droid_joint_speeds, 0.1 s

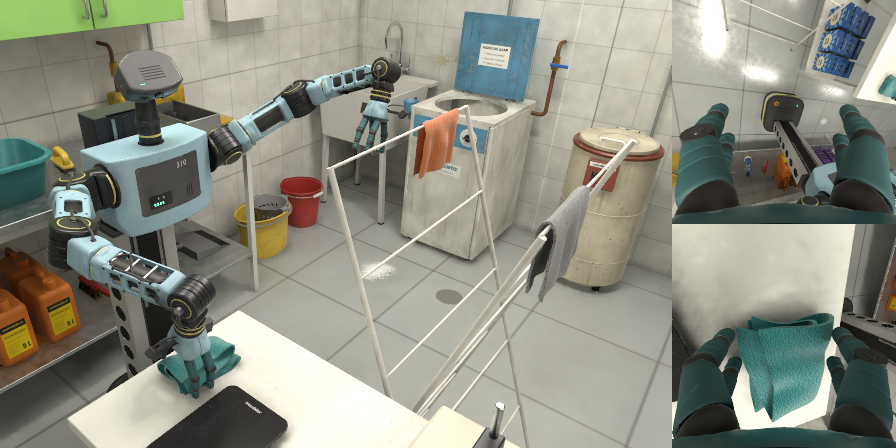R joints 96 35 -106 54 107 -98 -159, 550 -304 894, -27 2 -96, -96 7 27, 102, tips 18 -59 132, 19 59 132, -19 59 132, -19 -58 132. L joints 143 57 -129 54 -52 112 -78, 468 450 1155, 3 -33 -94, 22 -92 33, 112, tips 19 66 131, 19 -66 131, -19 -66 131, -19 66 131. Torso joints 632. Camera 1311 -775 1701, -54 69 -48, 78 63 2

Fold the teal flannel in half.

[0.00, 0.02, 0.00, 0.03, -0.01, 0.01, 0.00, 0.28, 0.000, 0.000, 0.000, 0.000, 0.015, -0.011, 0.000, 0.010, -0.011, 0.000, -0.010, -0.011, 0.00, 0.00, 0.00, 0.00, 0.00, 0.00, 0.00, 0.00, 0.000, 0.000, 0.000, 0.000, 0.000, 0.000, 0.000, 0.000, 0.000, 0.000, 0.000, 0.000, 0.000]
